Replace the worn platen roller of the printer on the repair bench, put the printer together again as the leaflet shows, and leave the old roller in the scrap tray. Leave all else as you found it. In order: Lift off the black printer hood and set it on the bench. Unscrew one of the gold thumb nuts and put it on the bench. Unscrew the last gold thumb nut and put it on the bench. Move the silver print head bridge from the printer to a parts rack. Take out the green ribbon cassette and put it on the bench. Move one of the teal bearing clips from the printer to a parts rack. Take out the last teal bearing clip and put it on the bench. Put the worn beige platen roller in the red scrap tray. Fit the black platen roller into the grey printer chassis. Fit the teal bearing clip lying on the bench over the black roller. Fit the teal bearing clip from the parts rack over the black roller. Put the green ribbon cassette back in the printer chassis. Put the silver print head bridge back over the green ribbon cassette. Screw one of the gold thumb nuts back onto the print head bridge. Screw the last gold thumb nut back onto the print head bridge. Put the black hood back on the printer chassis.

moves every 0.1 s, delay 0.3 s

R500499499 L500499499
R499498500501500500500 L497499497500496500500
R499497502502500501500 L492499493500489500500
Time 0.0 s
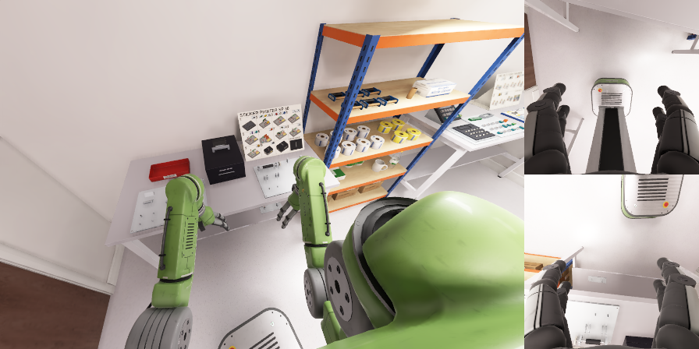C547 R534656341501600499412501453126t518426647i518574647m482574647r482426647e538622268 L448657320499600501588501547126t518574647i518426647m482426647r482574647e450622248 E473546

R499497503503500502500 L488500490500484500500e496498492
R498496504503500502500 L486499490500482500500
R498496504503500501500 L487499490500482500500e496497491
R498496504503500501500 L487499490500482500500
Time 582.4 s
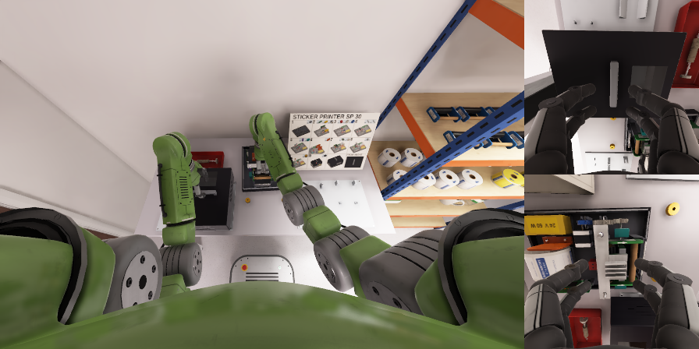C561 R498675361501600501507501400066t518459646i518541646m482541647r482459647e529622290 L436661324499600500499500600046t518531647i518469647m482469646r482531647e449621250 E500560

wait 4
R510496488t500506500i500494500m500494500r500506500
R521493477t500511500i500489500m500489500r500511500
R527495471t500512500i500488500m500488500r500512500
R527500471500501499500t500501500i500498500m500498500r500502500
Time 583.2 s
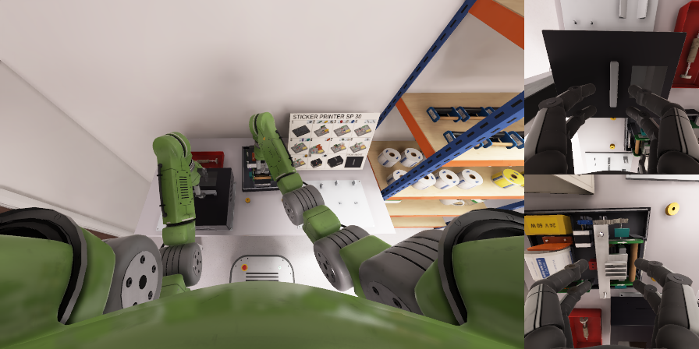C561 R498675361501600501507501400066t518459646i518541646m482541647r482459647e529621291 L436661324499600500499500600046t518531647i518469647m482469646r482531647e449621250 E500560

R526506471t500507499i500489498m500489498r500511498
R526509472499502500500t500502500i500498500m500497500r500503500
R526511473499502500500t500504500i500496500m500496500r500504500
R525511474499502500500t500506499i500491498m500490498r500509498
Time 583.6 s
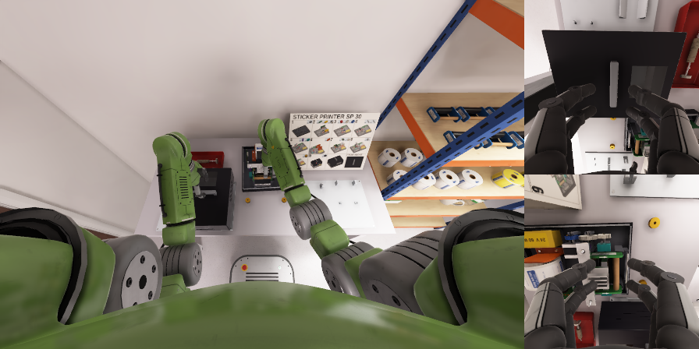C561 R507673352501600502507502400045t518470646i518531647m482531647r482469647e535626280 L436661324499600500499500600046t518531647i518469647m482469646r482531647e449621250 E500560

R524512473499502499500t500516495i500476492m500476492r500524492
R524512473500502499500t500502500i500496500m500496500r500504500
R523515474500502499500t500494502i500509503m500510503r500491503
R521520477
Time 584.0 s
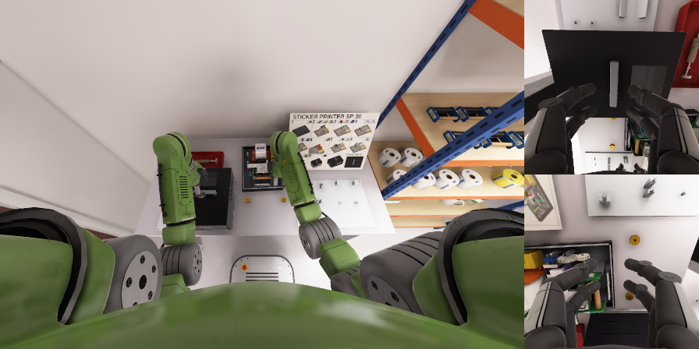C561 R518678341500600501504501400034t518474646i518525646m482524646r482476646e541631269 L436661324499600500499500600046t518531647i518469647m482469646r482531647e449621251 E500560

R517527482
R513531488
R507522493m500501500
hold
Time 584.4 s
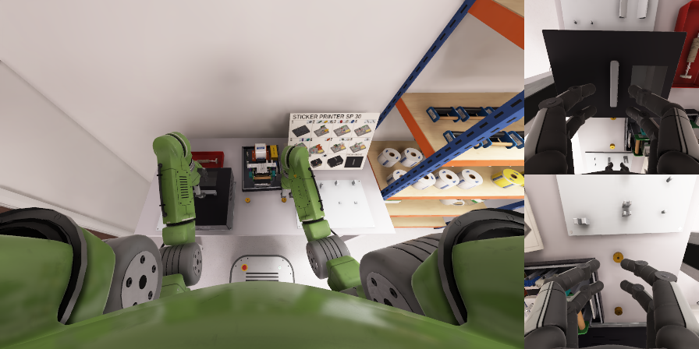C560 R527684331501600501502501400032t518475646i518523646m482523646r482477646e546635257 L436661324499600500499500600046t518531647i518469647m482469646r482531647e449621251 E500560

hold
hold
R500503499
R501508500
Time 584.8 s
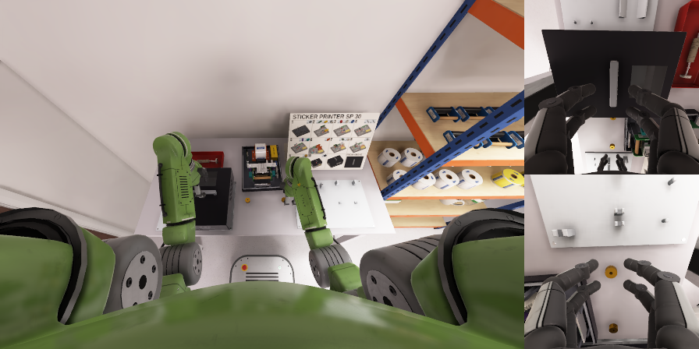C561 R531693328501600501502501400035t518474646i518526646m482526647r482475647e547638253 L436661324499600500499500600046t518531647i518469647m482469646r482531647e449621251 E500560

R501511500
R500511499
R500511499
R500510499
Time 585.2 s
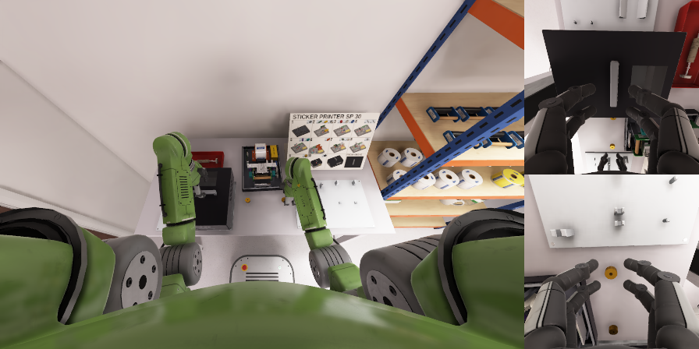C560 R531694328502600501502501400035t518474646i518526646m482526647r482475647e547638253 L436661324499600500499500600046t518531647i518469647m482469646r482531647e449621251 E500560

R500506499
hold
hold
hold
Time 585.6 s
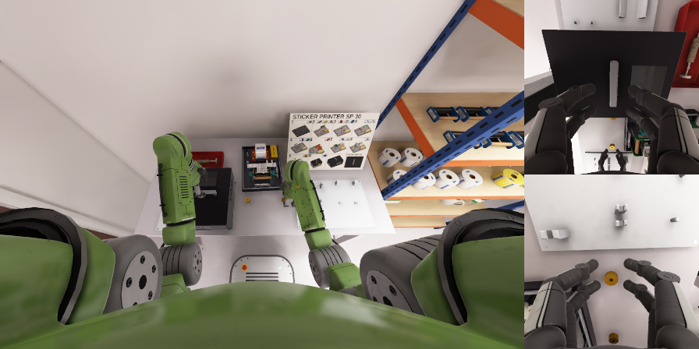C561 R531699328502600501502501400035t518474646i518526646m482526647r482475647e547639253 L436661324499600500499500600046t518531647i518469647m482469646r482531647e449621251 E500560

R500500499t500502499i500497499m500496499r500503499
R500501499t500510497i500486496m500485496r500515496
R500502500t500502499i500497499m500496499r500504499
R500503500t500510498i500486496m500486496r500514496
R500503500t500496502i500506502m500507502r500493502
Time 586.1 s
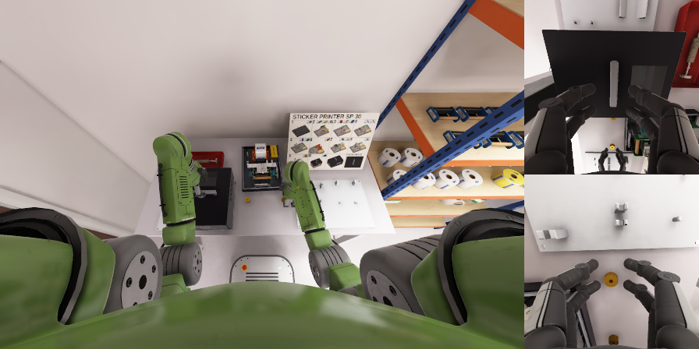C561 R531700328502600501502501400035t518475646i518525646m482525647r482475646e547639253 L436661324499600500499500600046t518531647i518469647m482469646r482531647e449621251 E500560

R500503499
R500499499i500509503m500511503r500489503
R500497499r500495501
Rm500502500
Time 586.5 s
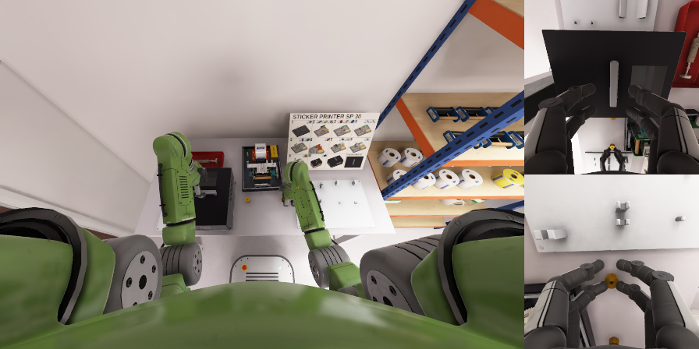C561 R530701328502600501502501400016t518482645i518515644m482514644r482486644e547640253 L436661324499600500499500600046t518531647i518469647m482469646r482531647e449621251 E500560

hold
hold
hold
hold
